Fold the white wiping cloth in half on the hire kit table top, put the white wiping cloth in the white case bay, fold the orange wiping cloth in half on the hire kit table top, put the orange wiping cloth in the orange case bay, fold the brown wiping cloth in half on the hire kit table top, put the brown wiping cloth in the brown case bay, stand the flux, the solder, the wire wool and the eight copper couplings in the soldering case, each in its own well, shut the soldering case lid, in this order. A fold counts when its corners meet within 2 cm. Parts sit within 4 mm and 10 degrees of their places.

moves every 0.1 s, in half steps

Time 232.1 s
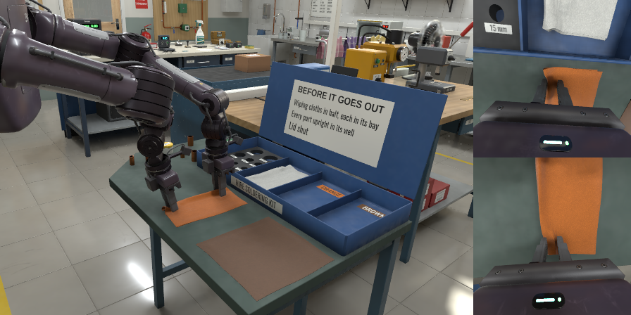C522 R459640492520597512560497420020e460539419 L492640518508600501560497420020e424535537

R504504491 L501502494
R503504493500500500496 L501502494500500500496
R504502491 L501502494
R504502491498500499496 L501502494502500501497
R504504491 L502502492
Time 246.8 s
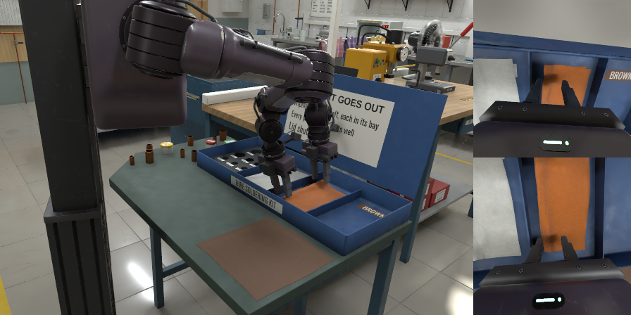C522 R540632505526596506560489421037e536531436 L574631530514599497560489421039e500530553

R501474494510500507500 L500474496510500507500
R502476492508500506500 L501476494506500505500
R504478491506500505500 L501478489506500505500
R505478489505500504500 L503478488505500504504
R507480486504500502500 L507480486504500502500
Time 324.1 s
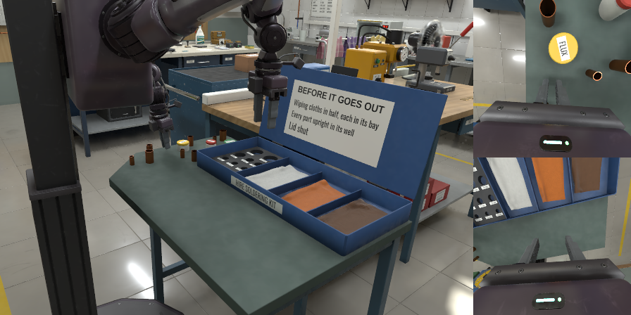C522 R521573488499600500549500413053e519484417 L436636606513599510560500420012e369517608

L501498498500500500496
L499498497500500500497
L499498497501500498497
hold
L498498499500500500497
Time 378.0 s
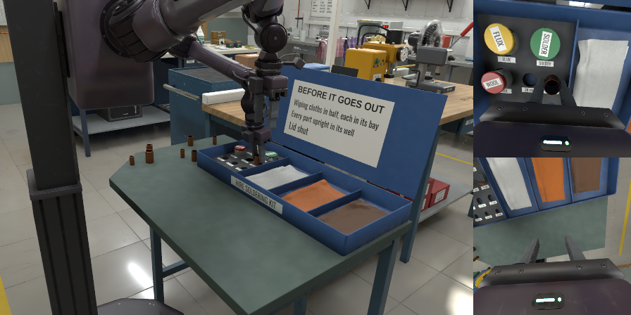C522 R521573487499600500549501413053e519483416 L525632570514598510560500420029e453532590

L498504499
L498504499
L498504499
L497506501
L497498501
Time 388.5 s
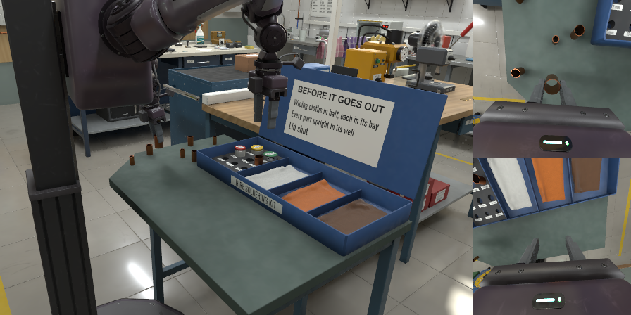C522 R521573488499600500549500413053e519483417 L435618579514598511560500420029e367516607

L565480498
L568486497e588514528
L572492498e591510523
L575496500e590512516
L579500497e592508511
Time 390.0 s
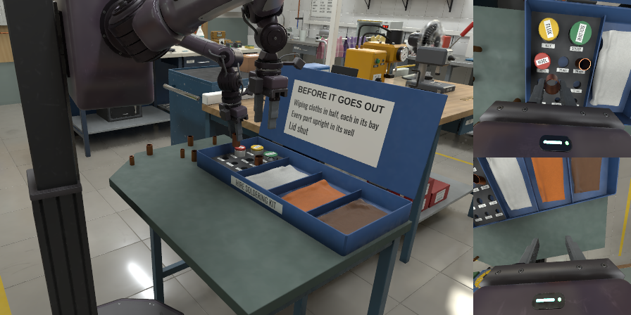C522 R521573488499600500549500413053e519483416 L506616579513599511560501420029e435523606

L553500501
L539502501
L527516499
L521530499
L511536501
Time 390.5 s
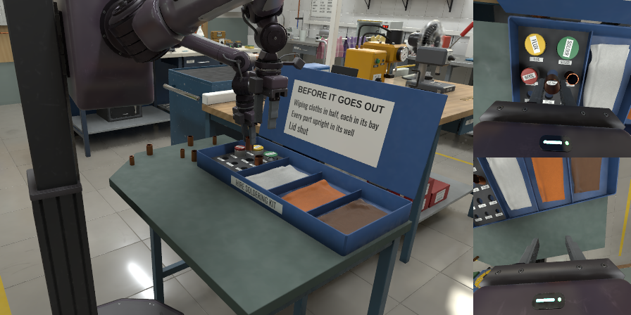C522 R521573487499600500549500413053e519483416 L517620580513598511560501420029e444526600

L502532501
L497526501
L497520501
L498516499
L496508498
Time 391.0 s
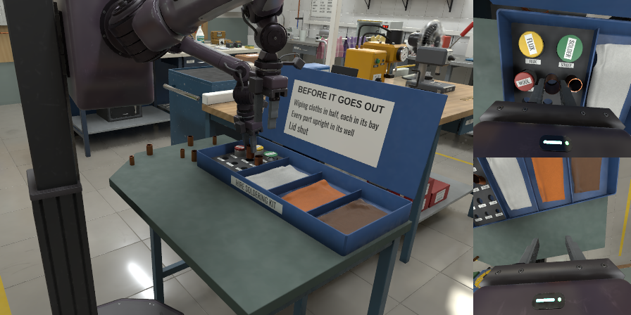C522 R521573488499600500549500413053e519483416 L518627580514598511560501420029e445530598

L496502498
hold
hold
hold
hold
L497498501
hold
L497498501
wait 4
L496500498
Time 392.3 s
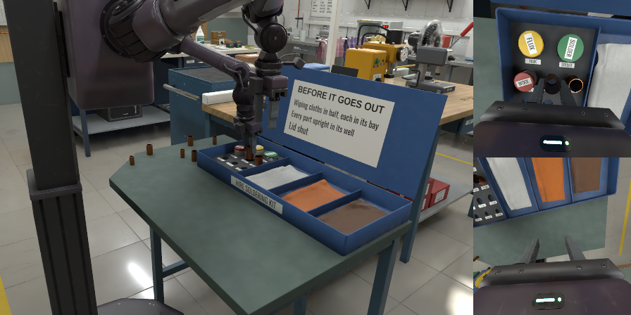C522 R521573488499600500549501413053e519483416 L518627580514598511560501420029e444530598

L496504498
L496506500e506496496
L498506499e507498494
L498504499
L498504499
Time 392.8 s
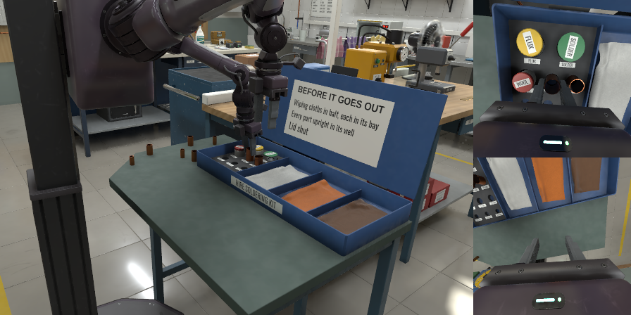C522 R521573487499600500549501413053e519483416 L518629580514598511560501420029e445530598

L497504501
L496504498
L496506500
L497506501
L497506501
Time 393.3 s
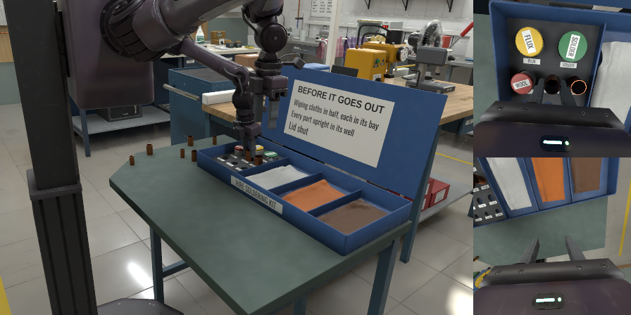C522 R521573488499600500549501413053e519483416 L518631580514598511560501420029e445531598

L496504498
L496504498
L498504499
L498506499
L498506499
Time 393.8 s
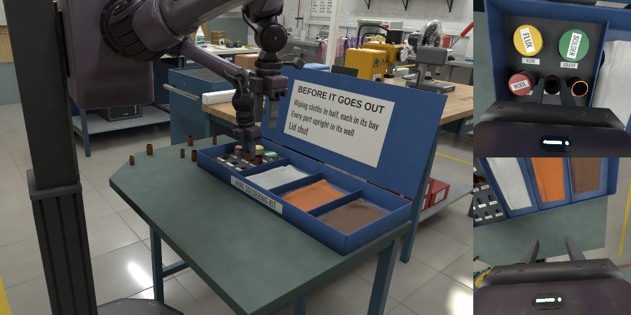C522 R521573488499600500549501413053e519483416 L517633580514598511560501420029e445532597

L498504499
L498498499
hold
hold
hold
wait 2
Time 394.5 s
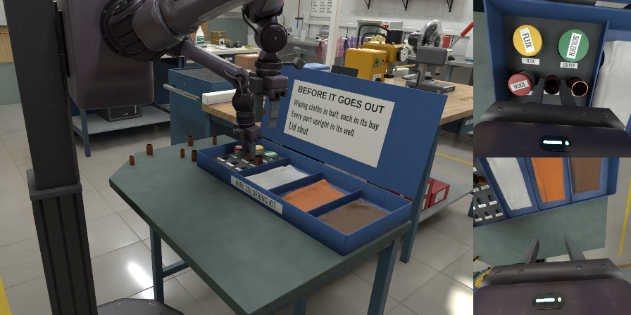C522 R521573488499600500549501413053e519483416 L518633580514598511560501420029e445532597

L498498499500500500507
hold
hold
hold
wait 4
L497494501
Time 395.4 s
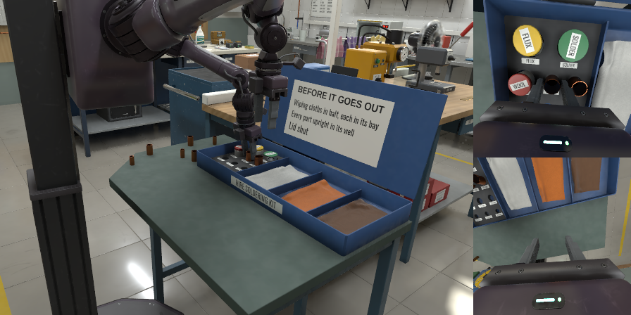C522 R521573488499600500549501413053e519483416 L518633580514598511560501420036e445532597

L497486501
L496478498
L496470498
L497466501
L497462501
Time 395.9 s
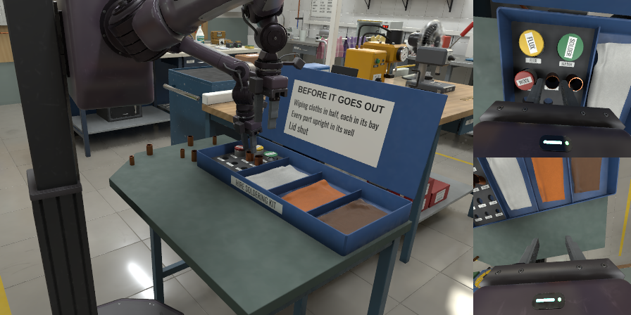C522 R521573487499600500549501413053e519483416 L517626580514598511560501420036e444529599

L493458506
L484458510
L466466526
L449476538500500500506
L435488549e441482536
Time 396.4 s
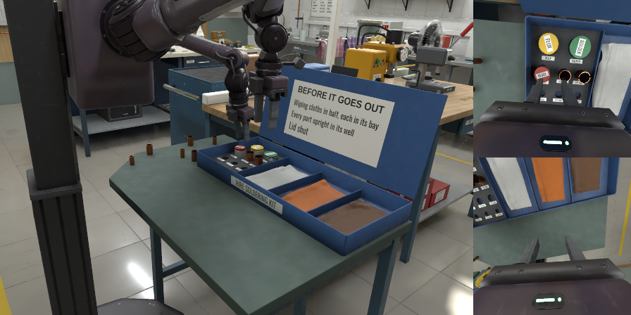C522 R521573487499600500549501413053e519483416 L509617586514598511560501420036e436525605

L430496553
L427498556
L425500555
L423500556
L423500556
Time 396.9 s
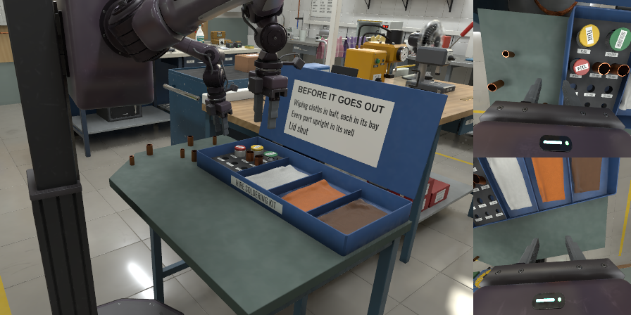C522 R521573488499600500549501413053e519483416 L489617602514598511560501420042e414522613

L425498555
L428500554
L430502553497498501500e432486503
L432502550e438486500
L438502546500500500500e442490497
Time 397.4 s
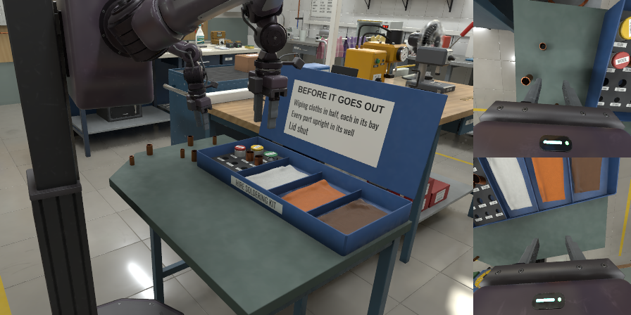C522 R521573488499600500549500413053e519483416 L469618617514599510560500420042e393519615

L442502539
L451502534
L462502529
L472510522
L479520517
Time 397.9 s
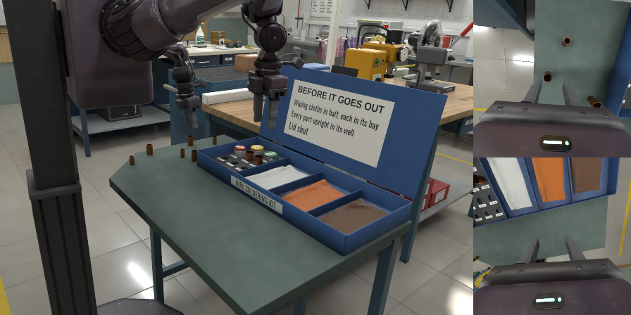C522 R521573488499600500549500413053e519483417 L458620626514599510560500420042e382518613

L484522510
L491518505
L496510500
hold
hold
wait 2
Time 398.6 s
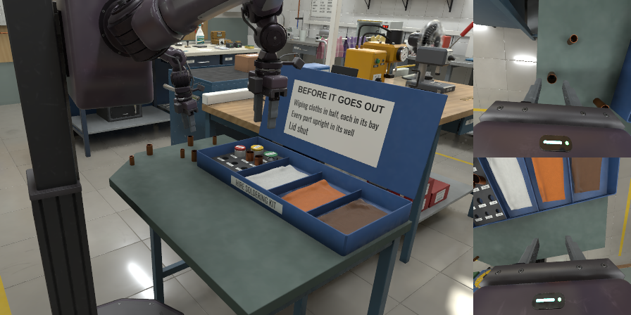C522 R521573488499600500549500413053e519483417 L457623627514599510560500420042e382518613

L502498496
hold
L500498496
hold
hold
hold
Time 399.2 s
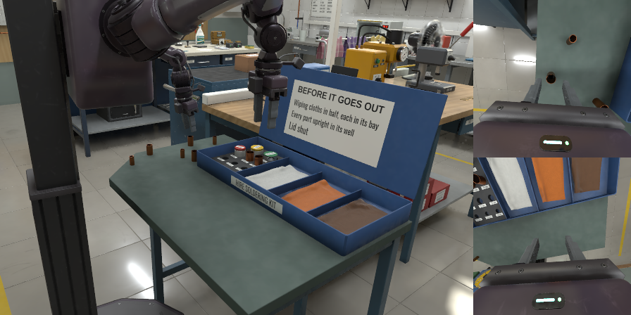C522 R521573488499600500549500413053e519483417 L457623626514599510560500420042e382518613

Re499508502 L500504500e504512502
L499510502
L499518502
L501522503
L498524499
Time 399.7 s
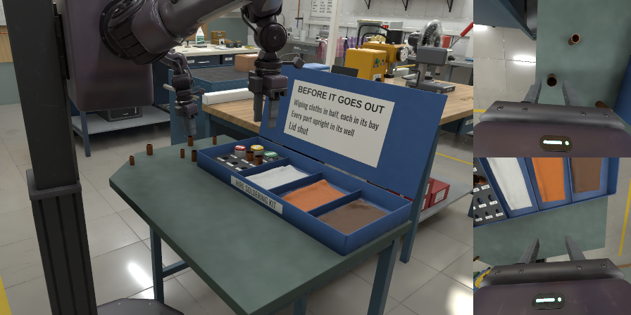C522 R521573488499600500549500413053e519484416 L457628627514599510560500420042e383521613

L498522499
L499520497
L499518497
L499514497
L499512497
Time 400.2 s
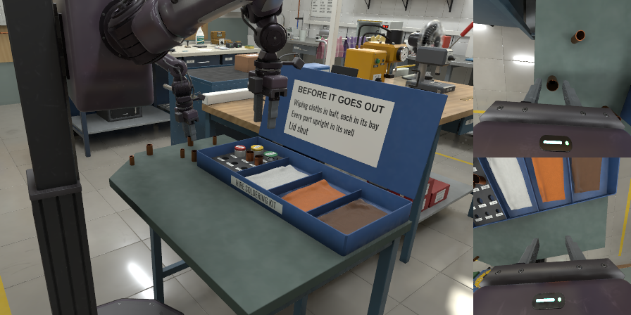C522 R521573488499600500549500413053e519484416 L457633627514599510560500420042e386523613

L499508497
L499504497
hold
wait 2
L499498497500500500497
L498498499500500500508
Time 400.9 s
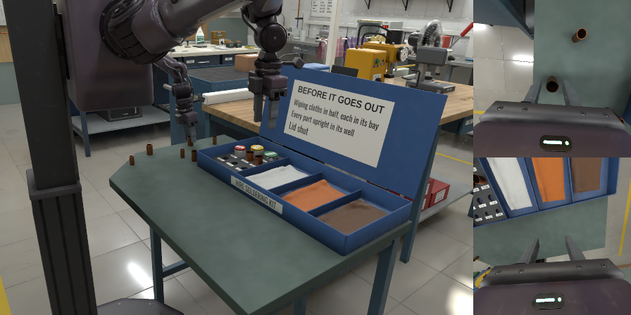C522 R521573488499600500549500413053e519484416 L457635627513599510560500420042e386523613

hold
hold
L501498498500500500497
hold
hold
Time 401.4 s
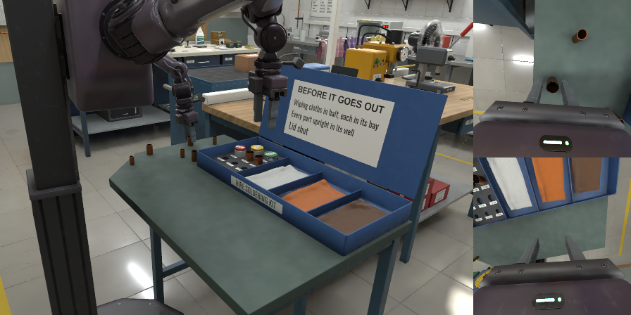C522 R521573488499600500549500413053e519484416 L457635628513599510560500420036e386523613

L499498497501500498497
hold
L497498496502500501497
L499498497
L501498498500500500497
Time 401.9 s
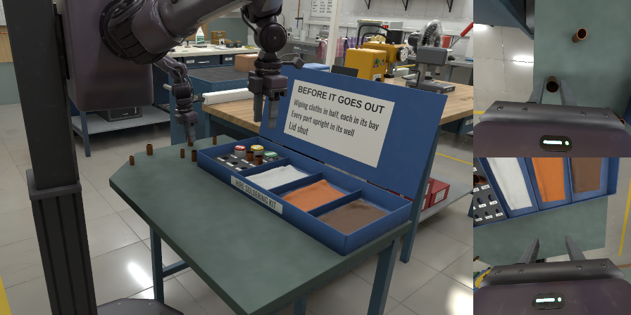C522 R521573488499600500549500413053e519484416 L457635627514599511560500420027e386523613

hold
L499498497500500500497
hold
L499498497500500500497
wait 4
L498492499
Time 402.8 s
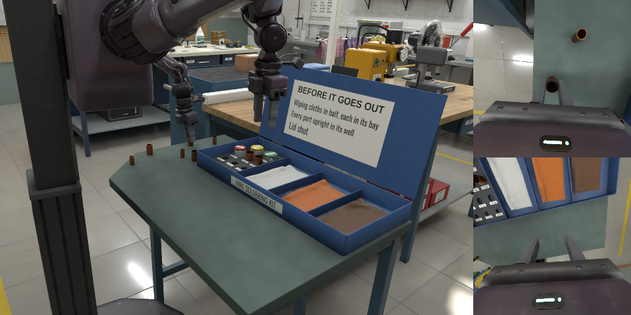C522 R521573488499600500549500413053e519484416 L457635627513599510560500420023e386523613

L498484499
L500472500
L499462497
L500450496
L503442495
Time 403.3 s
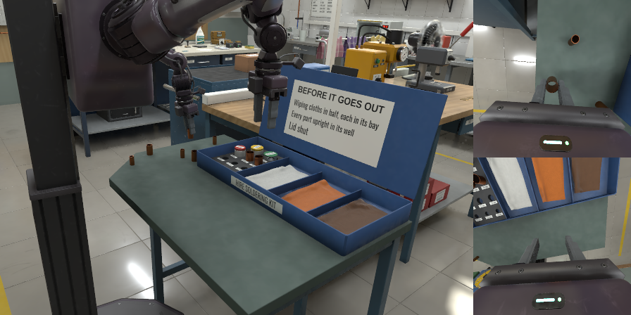C522 R521573488499600500549500413053e519484416 L458625627514599510560500420023e383521613

L503450488
L508462484
L515478478
L524488472
L532492460
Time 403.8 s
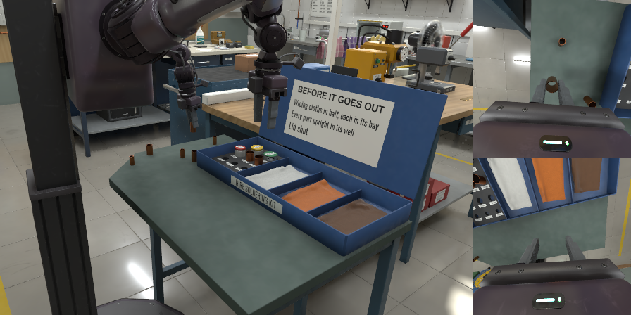C522 R521573488499600500549500413053e519484416 L462618622514599510560500420023e383520613

L539494450e542500509
L544494439
L550494431
L554496424
L557496421
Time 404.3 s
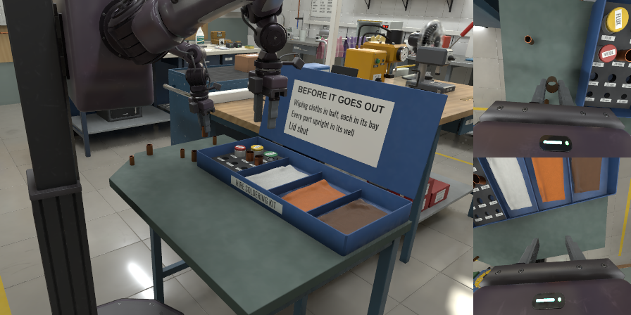C522 R521573488499600500549500413053e519484416 L476617604513599510560500420023e397521615

L564496417
L567496414e596510490
L564498415e600508481
L561500418e593510476
L557500421
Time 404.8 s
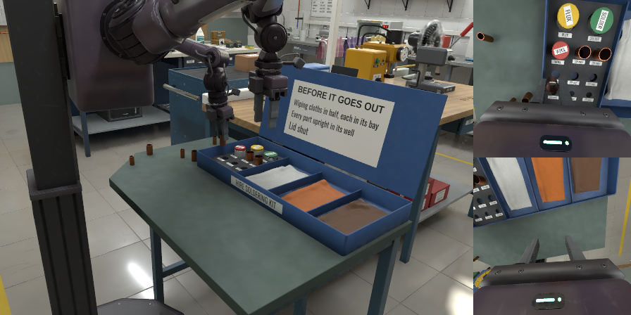C522 R521573488499600500549500413053e519484416 L494617582513599510560500420023e422525611

L556498425
L550498431
L545498437
L540498448
L533498458
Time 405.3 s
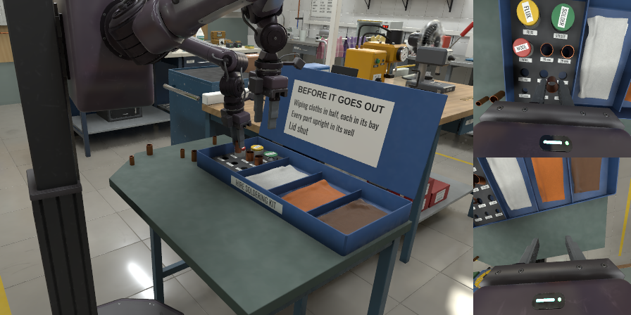C522 R521573487499600500549500413053e519484416 L508617565513599510560500420023e441528602

L524500467e536496475
L518504475e527500480
L512518484e520512481
L507532490
L504532495
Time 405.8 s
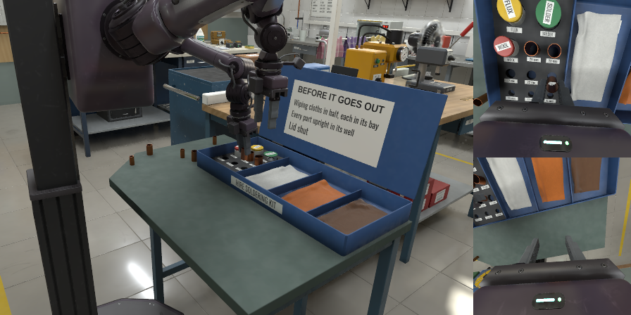C522 R521573487499600500549501413053e519484416 L512622559513599510560500420023e448530596

L498528499
L496524500
L497520501
L498514499
L498508499
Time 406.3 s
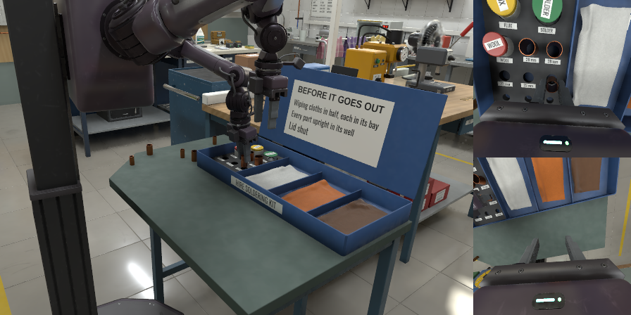C522 R521573487499600500549501413053e519484416 L512628559513599510560500420023e448533595

hold
hold
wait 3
L495498502
hold
hold
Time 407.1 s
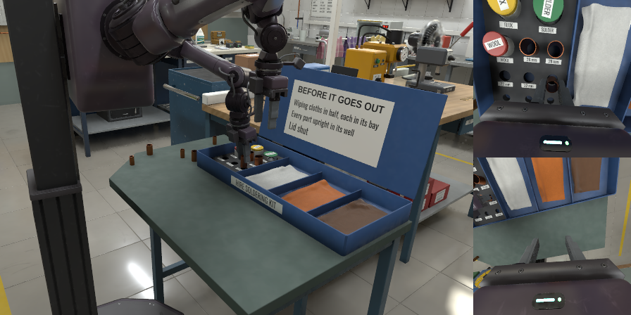C522 R521573487499600500549501413053e519484416 L512628560513599510560500420023e447533595

hold
L497500501
L497502501
L497502501
L498504499
L498506499
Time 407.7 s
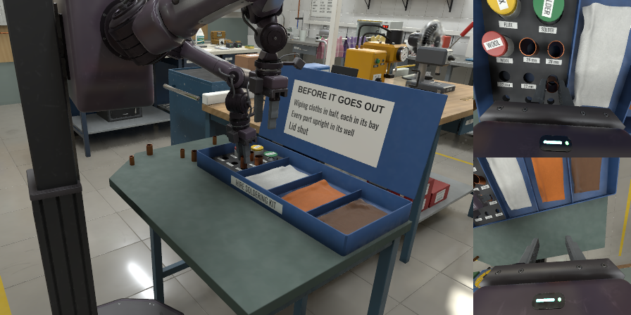C522 R521573487499600500549501413053e519484416 L512629560513599510560500420023e447534595

L497506501
L497504501
L497504501
L497506501
L496508500
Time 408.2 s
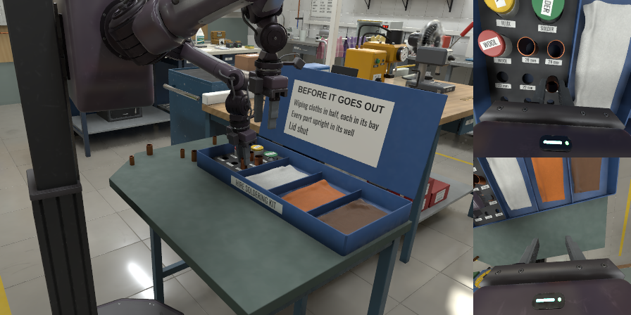C522 R521573487499600500549501413053e519484416 L512631560514599510560500420023e447535595

L496506500
L496506500
L496506500
L496506500
L496506500
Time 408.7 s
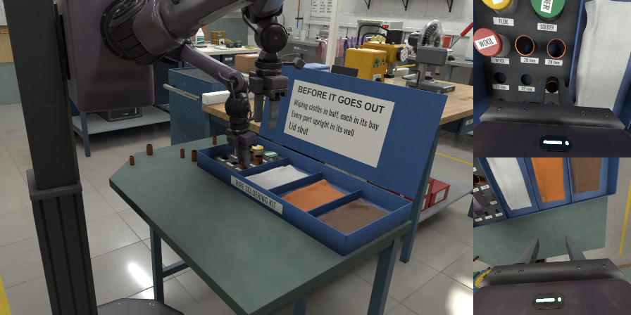C522 R521573487499600500549501413053e519484416 L512633560514599510560500420023e447536594

L496506500
L495506502
L495506502
L497498501500500500500
hold
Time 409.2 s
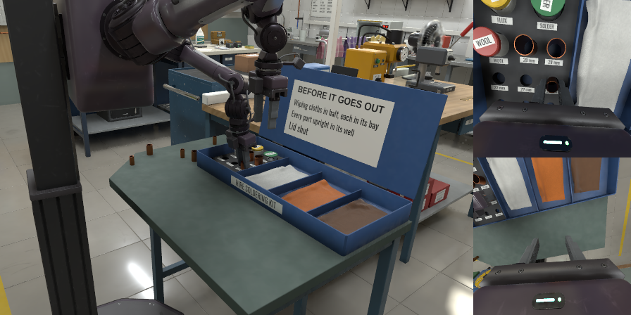C522 R521573487499600500549501413053e519484416 L512634560514598510560500420023e447536594

hold
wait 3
L496498500500500500507
hold
hold
hold
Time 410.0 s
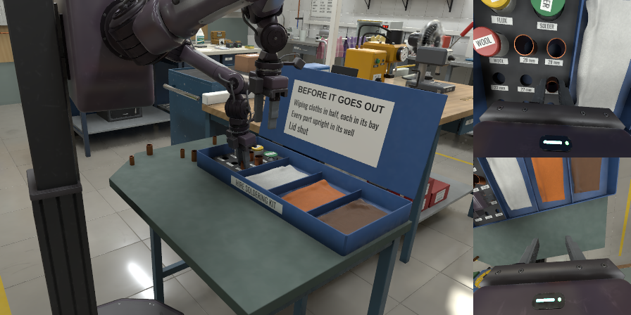C522 R521573487499600500549501413053e519484416 L512634560514598510560500420024e447536594

hold
hold
hold
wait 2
L497494501
L497486501
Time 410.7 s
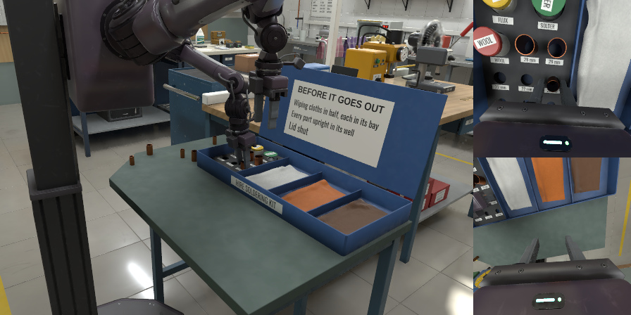C522 R521573487499600500549501413053e519484416 L512633560514599510560500420030e447536594

L497476501
L498468499
L498464499
L498462499
L492456503
